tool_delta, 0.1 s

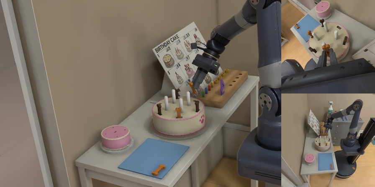R 141 746 1672, -55 77 -31, -48 1 88, 13. Base. Camera 1740, -4 41 91, 99 11 0

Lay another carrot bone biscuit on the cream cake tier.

R486501515499503499499 B500500500
